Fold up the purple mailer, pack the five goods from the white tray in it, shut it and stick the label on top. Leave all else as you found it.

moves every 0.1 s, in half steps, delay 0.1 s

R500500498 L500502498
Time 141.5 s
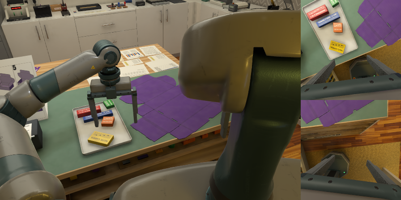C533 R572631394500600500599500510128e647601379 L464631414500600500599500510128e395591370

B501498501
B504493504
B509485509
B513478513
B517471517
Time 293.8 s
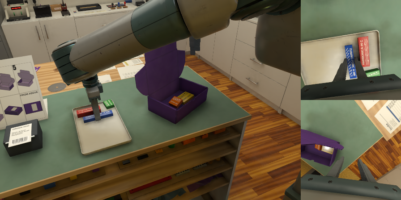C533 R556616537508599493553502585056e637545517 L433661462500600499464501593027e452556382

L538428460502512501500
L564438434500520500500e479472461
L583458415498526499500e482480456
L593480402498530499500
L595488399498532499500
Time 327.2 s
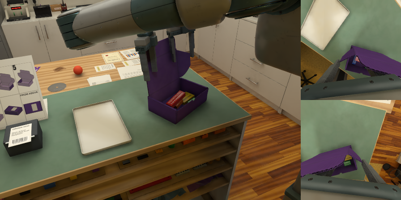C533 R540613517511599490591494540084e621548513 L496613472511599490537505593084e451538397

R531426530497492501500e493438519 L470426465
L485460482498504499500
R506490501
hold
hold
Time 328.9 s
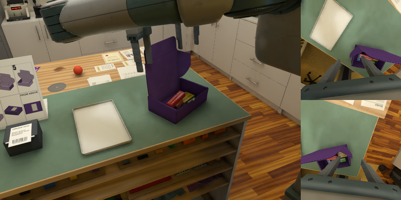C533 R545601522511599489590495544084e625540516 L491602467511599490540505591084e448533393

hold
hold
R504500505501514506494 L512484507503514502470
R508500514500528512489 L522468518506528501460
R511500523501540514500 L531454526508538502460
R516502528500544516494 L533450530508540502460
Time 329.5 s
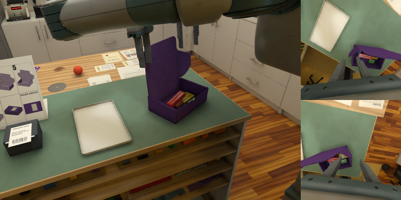C533 R545601524505599489595499532073e630541517 L493598470509599491552503586034e449531396

R514502527499544516500 L530446539506538501466
R509504527498542518497 L522444551506536499500
R486514527499536513500 L510444567499524494500
R461530525498526511500 L501450578495514492500
R450560505499516506500 L495476577494504491500
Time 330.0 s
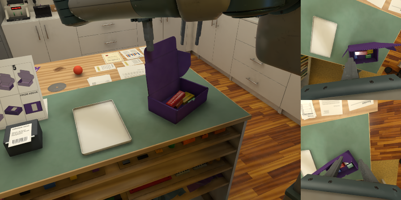C533 R543604531490599488599510503064e636544517 L497585484510599490570500572000e454524408

R452580482 L494502564494502491500
R470568472 L496522537496500495500
L503522514
L522516483505498503500
R501500494 L543508461507500507500
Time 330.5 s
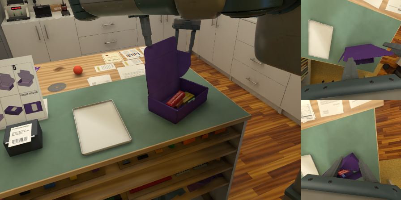C533 R538614528489599488599511501064e632550514 L497587490512598488570500572000e459525414

L561510443510500511500
L568516439510500511500
L568526439512500512500
L564536441512500512500
L560546445510500511500
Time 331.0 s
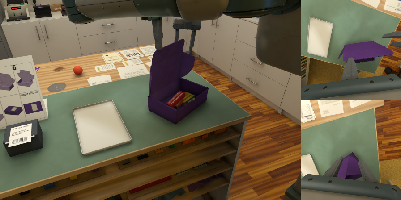C533 R538614528489599489599511501064e632550514 L510589477503600498570500572000e456526410

L554556451506500509500
L540566461504500505500
L528570473
L517570484
L511568490
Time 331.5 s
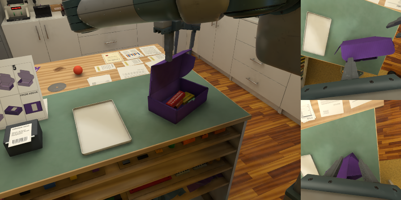C533 R538615529489599488599511501064e632550514 L516600471500600500570500572000e457534409

L502564497
L494552499500498500500
L488504488503488499500
L483456471504476498514
L471426459506466494507
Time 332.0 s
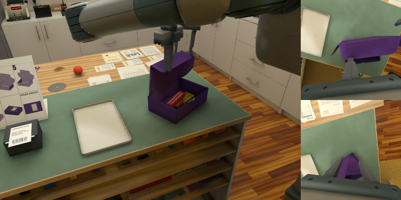C533 R538615529489599488599511501064e632550514 L514603469501600502564498577010e456537406

L459430452504460493516
L446458450504458490500
L436486451504458490521
L430506453504458490500
L427514458504458490515
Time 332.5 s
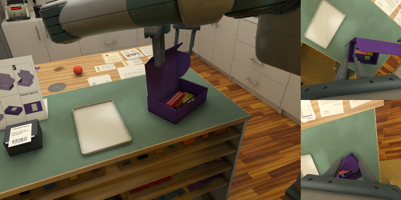C533 R538614528489599488599511501064e632550514 L503596460506600506540492591026e446533388

L430516473504458490500
R502500497 L430518495502458492517
L435524519502458492500
L438528537501458494506
L442536556501466494500
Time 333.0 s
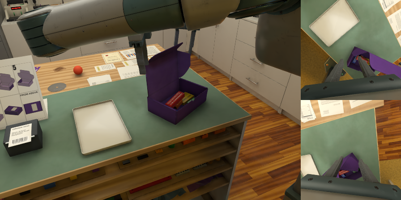C533 R538614528489599489599511501064e632550514 L486601461510599510506489599064e443535374

L454548568500476496500
L483568567
L511584554500494500500
L523568531
hold
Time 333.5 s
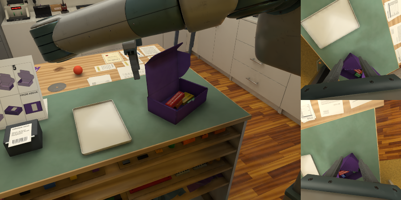C533 R538615528489599488599511501064e632550514 L484615473512599510498490599064e446542382

L509510501
hold
hold
hold
hold
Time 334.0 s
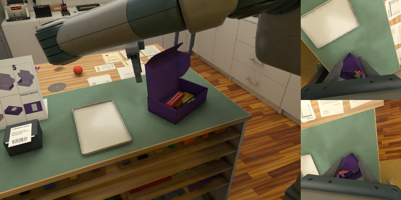C533 R538614528489599489599511501064e632550514 L484616472511599511498489599064e447543382

hold
R501500498
hold
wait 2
R483504466 L529502511e518508546
R467508435500498500500 L555504525502498501500e527512566
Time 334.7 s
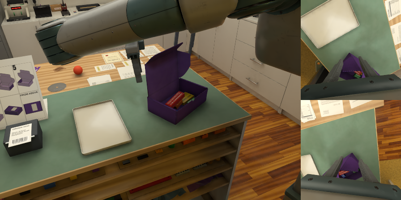C533 R536615526489599488599511501064e631550514 L486616474511599511498489599064e447543382

R461512415 L576508533e535516580
R469516420 L577512528
R494524433 L567522506
R518536443 L557534483
R539548451 L550548465
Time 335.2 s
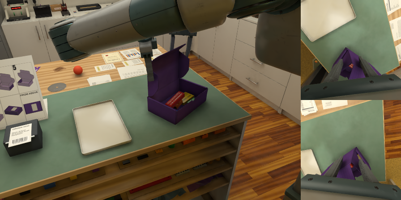C533 R533618513490599489599511502064e628554512 L499619477511599512497489599064e451546391

R548556452 L548554459
R545560457500500500500 L546560460
R539562463e511544478 L540564466
R527564475 L527564475
R518562485 L515562483
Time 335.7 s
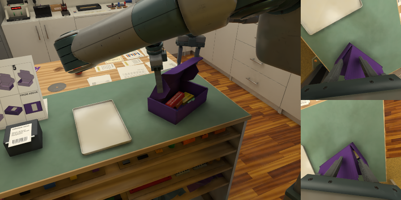C533 R541630505489599489599511502065e636563509 L507630469511599513497488599065e453554388

R510554495 L505556489
R507546500 L499546490
R508540502 L497540489
R507534504 L494530487
R507512507 L489484487
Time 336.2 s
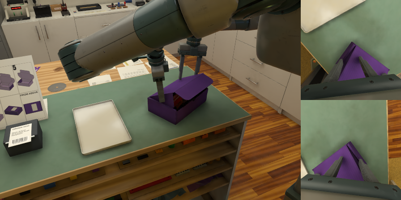C533 R543639504489599488599511502065e638567507 L508639467511599513497488599064e455559386

R508492510 L489428484
R508476514 L493382489
R506472518 L504368490499500502497
R501476522 L517372492
R495486527 L536386491497500501491
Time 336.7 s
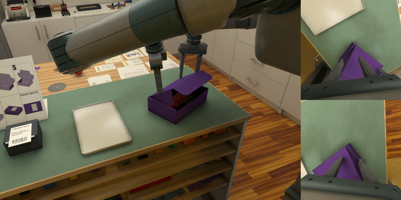C533 R543636508489599489599511502064e638564508 L506619465510599513497488599061e450549386

R487500529 L567422482
R483510527 L598460474498500499491
R479518522 L622490465
R480522521 L633502462500500500460
R484528514 L635516468500500500460
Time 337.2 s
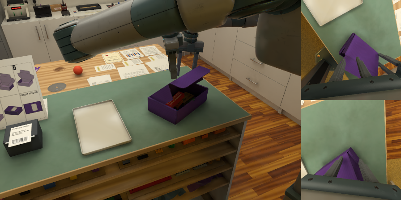C533 R539638514490599488599511502064e634563508 L528609460511599512496488599000e455549396

R491532506 L625526476499502502486
R498526499 L588524486
R501514498 L547514492
hold
L503504495499500497500
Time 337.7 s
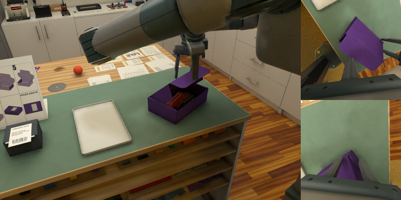C533 R538642515489599488599511502064e632565507 L542612458510599512497488599000e464555407

hold
L502502497
hold
hold
hold
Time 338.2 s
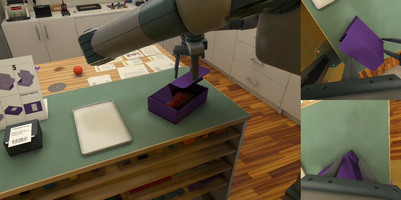C533 R538642515490599489599511502064e632565507 L542612458511599512497489599000e463555406

hold
L503502495
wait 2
R507510497 L495518504
R509520496500502500500 L491534511499502502500
R511520497 L487552513e499510490
